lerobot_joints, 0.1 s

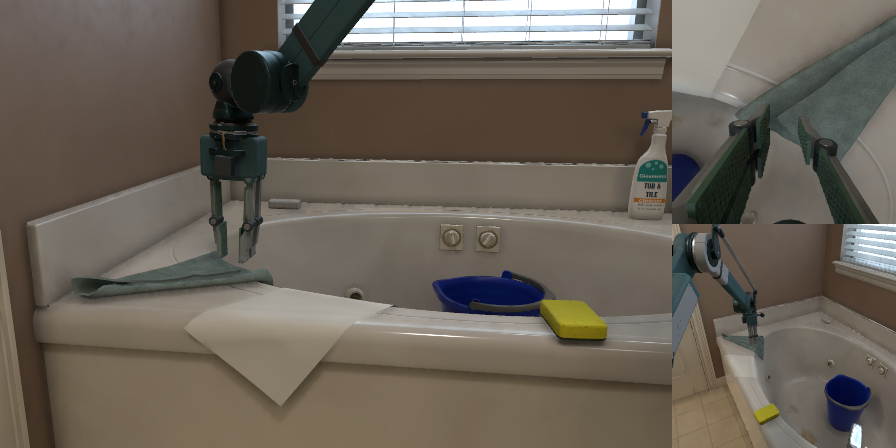R joints -12 65 130 1 88 -119, 1075 219 562, 3 2 -100, 76 65 3, 39. Torso joints 22. Camera 129 692 847, 78 -59 -23, -60 -80 0
{"j1.pos": -11.6, "j2.pos": 65.4, "j3.pos": 130.0, "j4.pos": 0.9, "j5.pos": 88.2, "j6.pos": -118.7, "grip.pos": 24, "t1.pos": 22.2}

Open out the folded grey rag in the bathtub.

{"j1.pos": -11.0, "j2.pos": 65.8, "j3.pos": 131.8, "j4.pos": 2.5, "j5.pos": 86.2, "j6.pos": -123.8, "grip.pos": 23, "t1.pos": 22.2}
